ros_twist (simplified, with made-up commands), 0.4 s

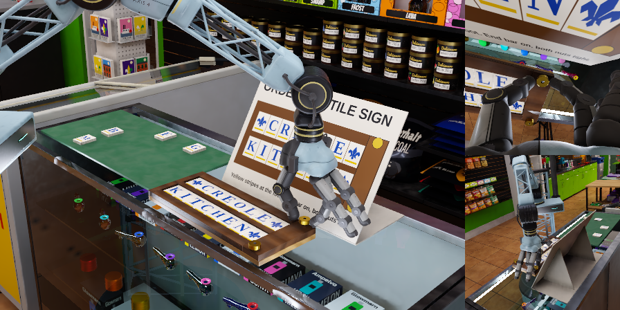R 881 -72 53, 1 -1 -100, 85 -52 1, 28, tips 0 -27 176, 30 124 157, 0 24 178, -30 125 157. Camera 817 -1238 678, -7 92 -39, 100 8 1

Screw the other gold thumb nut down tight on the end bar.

twist: {linear: {x: 0.000, y: 0.000, z: 0.000}, angular: {x: 0.00, y: 0.00, z: 0.00}}
gripper: {position: 0.005}
thumb: {thumb_x: 0.000, thumb_y: 0.011, thumb_z: -0.001}
index: {index_x: 0.000, index_y: 0.000, index_z: 0.000}
middle: {middle_x: 0.000, middle_y: -0.006, middle_z: -0.002}
ring: {ring_x: 0.000, ring_y: 0.000, ring_z: 0.000}
